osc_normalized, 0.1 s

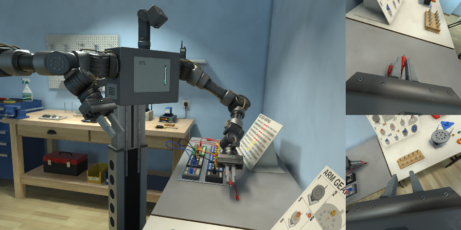R 467 -361 331, 65 30 -70, 42 -91 0, 32. L 562 111 81, 55 -60 -58, -74 -68 0, 11. Base. Camera 1151 -691 513, -76 62 -16, 63 78 3

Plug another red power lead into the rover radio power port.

[0.000, 0.000, 0.000, 0.000, 0.000, 0.000, 0.41, -0.004, 0.003, 0.157, 0.011, 0.017, 0.001, 0.99, 0.000, 0.000, 0.000]
